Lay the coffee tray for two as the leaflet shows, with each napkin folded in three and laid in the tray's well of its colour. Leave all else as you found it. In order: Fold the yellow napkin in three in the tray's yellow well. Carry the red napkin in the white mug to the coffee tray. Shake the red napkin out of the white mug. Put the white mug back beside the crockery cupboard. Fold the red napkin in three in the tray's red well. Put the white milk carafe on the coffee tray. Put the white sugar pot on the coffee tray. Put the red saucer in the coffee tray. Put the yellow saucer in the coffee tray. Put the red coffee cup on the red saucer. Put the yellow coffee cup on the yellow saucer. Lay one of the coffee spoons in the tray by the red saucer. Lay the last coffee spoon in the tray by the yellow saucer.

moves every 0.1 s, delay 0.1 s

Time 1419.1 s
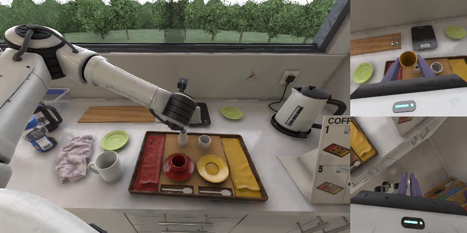C539 R597597256510599512573501432010e629545186 L504592357499570572600500502057e436519325 E526539

L533503472500505500500
L533504472500504499500
L533504472499504499500
L532504472500504500500
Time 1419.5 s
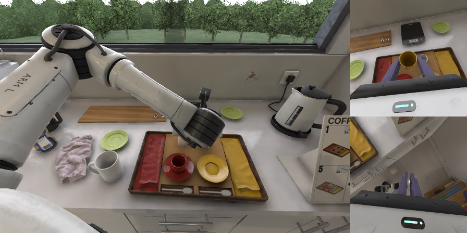C539 R595596255511599512572501431010e627544185 L519592345505570571600500494057e452518326 E526539

L529506475500504500500
L526509478500504500500
L520514482500504500500
L516519485
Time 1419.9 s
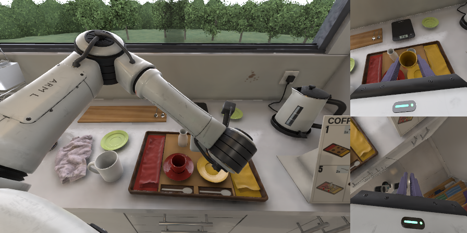C539 R595596255511599512572501431010e627544185 L530596335508570571599500488057e465521324 E526539

L512522489500502499500
L509524491
L508523492500502500500
L508521492
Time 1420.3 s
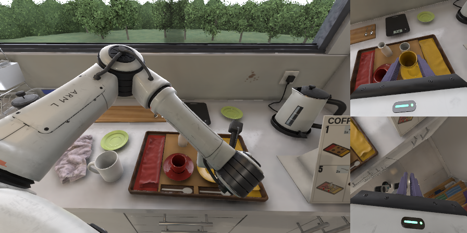C539 R595596255511599512572501431010e627544185 L535606331510570571599500486057e473528323 E526539

L506516494
L504510496
L501504498499501500500
hold
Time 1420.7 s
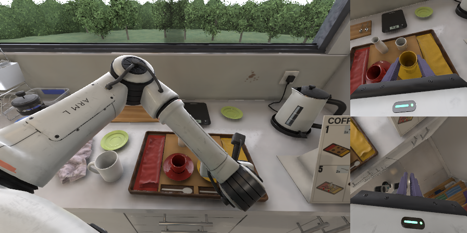C539 R595596255510599512572501431010e627543185 L536611329511570571599500485057e476531322 E526539

hold
L500500500
hold
L500502500
L500505500
L500506500
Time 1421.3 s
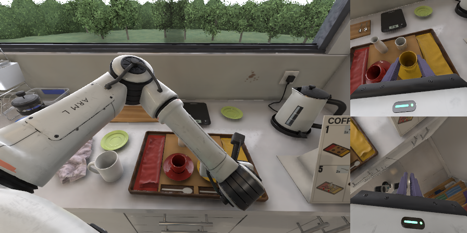C539 R595596255510599512572501431010e627543185 L536612329511570570599500485057e475531322 E526539

L501505500
L501505500
L500506500
L499506500
